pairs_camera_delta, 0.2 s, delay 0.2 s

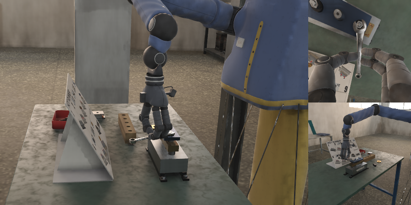R -3 113 1249, -2 97 24, 51 22 -83, 5, tips 0 -15 159, 15 13 161, -15 13 161. Base. Camera 604, 5 -96 -29

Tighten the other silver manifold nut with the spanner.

position x=-7 y=-4 z=+10 rotation rx=-0.2 ry=+6.8 rz=+2.2 grip=-5 thumb thumb_x=+0 thumb_y=+11 thumb_z=-8 index index_x=+0 index_y=-12 index_z=-7 middle middle_x=+0 middle_y=-11 middle_z=-7 | base forward=+0 left=+0 turn_left=+0.0
